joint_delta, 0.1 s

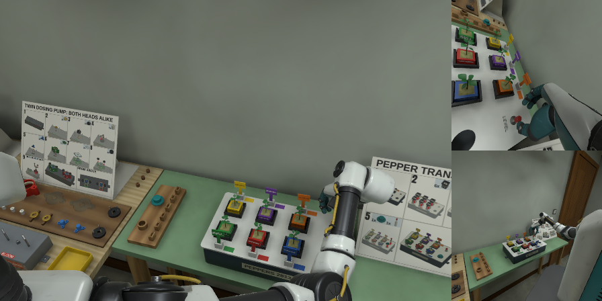R joints 31 54 68 73 -79 -45, 485 -567 145, 0 0 -100, 89 45 0, 35, tips 15 22 124, 24 72 126, 7 72 126, -10 40 66, -22 39 59. Torso joints 424. Base. Camera -271 -328 997, 78 5 -63, 2 -100 -6

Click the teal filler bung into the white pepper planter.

R510488579468472589507t500496500i500503500m500503500r500500500l500500500 B500500500
